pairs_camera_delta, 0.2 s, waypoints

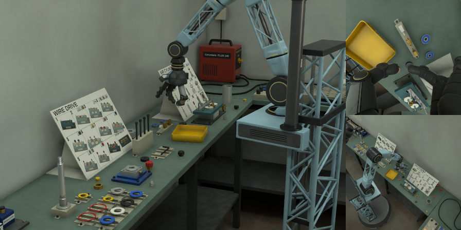R 15 -56 2558, -3 95 32, -54 -29 79, 21, tips 0 -23 158, 30 125 157, 0 21 160, -30 125 157. Base. Camera 809, -1 -96 -28

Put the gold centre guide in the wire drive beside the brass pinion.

position x=-24 y=+2 z=-2 rotation rx=+0.5 ry=-15.4 rz=-4.5 grip=+1 thumb thumb_x=+0 thumb_y=+0 thumb_z=+1 index index_x=+0 index_y=+0 index_z=+0 middle middle_x=+0 middle_y=+0 middle_z=+0 ring ring_x=+0 ring_y=+0 ring_z=+0 | base forward=+0 left=+0 turn_left=+0.0
